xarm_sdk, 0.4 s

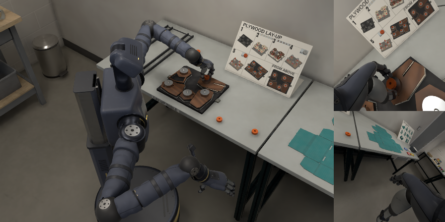R 381 -419 155, 0 0 -100, 100 0 0, 96, tips 15 -12 123, 21 106 124, 4 106 125, -13 107 122, -28 104 102. L 477 363 65, 0 -1 -100, -78 -63 1, 38, tips 15 -21 125, 24 -73 125, 7 -73 125, -10 -40 66, -22 -40 59. Base. Camera 182 -1124 1351, 3 69 -72, 100 -8 -4
right.set_servo_cartesian([381.0, -418.9, 155.2, -180.0, 0.1, 90.0])
right.set_gripper_position(850)
right.move_thumb(14.9, -12.1, 123.1)
right.move_index(21.1, 105.7, 124.2)
right.move_middle(4.0, 106.3, 125.3)
right.move_ring(-12.5, 106.7, 121.6)
right.move_little(-28.2, 104.4, 102.2)
left.set_servo_cartesian([477.2, 362.9, 65.4, 179.4, -0.5, -51.1])
left.set_gripper_position(332)
left.move_thumb(14.9, -20.7, 124.6)
left.move_index(23.5, -73.4, 125.0)
left.move_middle(6.7, -73.0, 125.1)
left.move_ring(-9.9, -40.1, 65.7)
left.move_little(-21.8, -39.5, 59.1)
base.move(0.0, 0.0, 0.0)

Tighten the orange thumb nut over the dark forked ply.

right.set_servo_cartesian([381.5, -419.1, 155.1, -180.0, 0.0, 90.0])
right.move_thumb(14.9, -12.0, 123.1)
right.move_index(21.1, 105.6, 124.2)
right.move_ring(-12.6, 106.7, 121.6)
left.set_servo_cartesian([478.0, 363.8, 64.8, 179.4, 0.3, 1.2])
left.set_gripper_position(335)
left.move_thumb(14.8, -20.9, 124.6)
left.move_index(23.5, -73.5, 124.9)
left.move_middle(6.7, -73.1, 125.0)
left.move_ring(-9.9, -40.0, 65.7)
left.move_little(-21.7, -39.5, 59.1)
base.move(0.3, 0.0, 0.0)
